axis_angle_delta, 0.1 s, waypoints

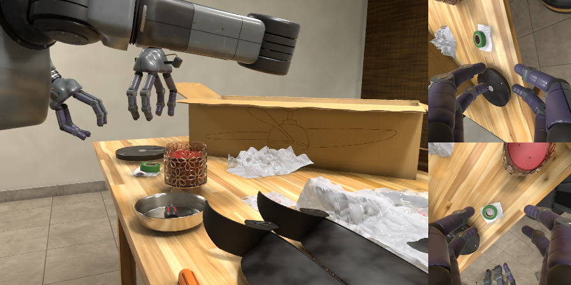R 490 -110 197, 1 0 -100, -100 4 -1, 90, tips 22 -55 176, 22 55 176, -22 54 176, -22 -55 176. L 512 138 137, 28 -54 -80, -31 74 -60, 51, tips 22 35 176, 22 -35 176, -22 -35 176, -22 35 176. Camera -379 -660 296, 91 38 -18, 39 -92 0

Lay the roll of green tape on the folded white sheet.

done
